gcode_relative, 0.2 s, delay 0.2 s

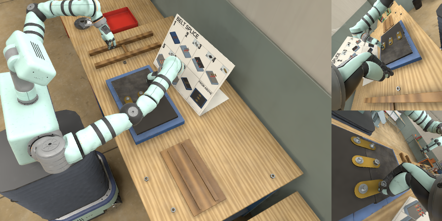R 588 16 910, 0 0 -100, -65 76 0, 8, tips 13 24 104, 13 52 105, 6 37 63. L 470 271 1004, -1 1 -100, -42 91 1, 0, tips 11 -41 102, 17 -35 103, 3 -39 104. Base. Camera 290 -717 1887, 25 50 -83, 90 -44 0

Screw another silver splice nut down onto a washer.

T1 G91 G1 X-0.6 Y0.0 Z-0.3 A-0.1 B0.1 C-5.7 S0.0
T1 M100 (index) 1.0 -1.6 -0.3
T1 M100 (middle) 0.0 0.1 -1.6
T2 G91 G1 X0.0 Y0.4 Z-0.1
